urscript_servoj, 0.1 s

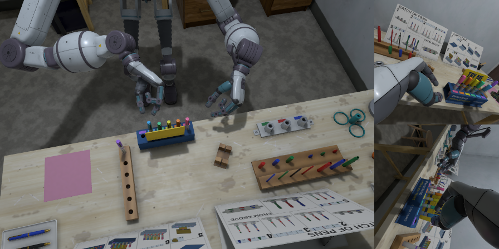R joints 81 33 -70 131 7 -67 -14, 660 74 135, 88 -11 -47, 13 99 0, 7, tips 22 39 154, 23 78 155, 9 55 93. L joints 24 27 19 126 56 -65 47, 632 313 90, 31 -76 -57, -92 -38 0, 11, tips 21 -36 154, 23 -80 155, 9 -54 93. Torso joints 398. Base. Camera 1138 203 987, -44 1 -90, 1 100 1
servoj([1.4128, 0.5697, -1.2255, 2.2792, 0.1200, -1.1640, -0.2502]) # right
rq_move(239) # right
set_thumb([0.022, 0.039, 0.154]) # right
set_index([0.023, 0.078, 0.155]) # right
set_middle([0.009, 0.055, 0.093]) # right
servoj([0.4153, 0.4799, 0.3355, 2.1991, 0.9861, -1.1268, 0.8147]) # left
rq_move(232) # left
set_thumb([0.021, -0.036, 0.154]) # left
set_index([0.023, -0.080, 0.155]) # left
set_middle([0.009, -0.054, 0.093]) # left
set_torso([0.398])
set_base([0.000, 0.000, 0.0000])

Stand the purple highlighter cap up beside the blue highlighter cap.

servoj([1.4444, 0.6194, -1.1953, 2.2806, 0.1980, -1.1249, -0.2718]) # right
set_index([0.024, 0.078, 0.155]) # right
set_middle([0.009, 0.054, 0.093]) # right
servoj([0.4154, 0.4798, 0.3350, 2.2002, 0.9847, -1.1272, 0.8156]) # left
set_middle([0.008, -0.054, 0.092]) # left
set_base([0.000, 0.000, 0.0001])
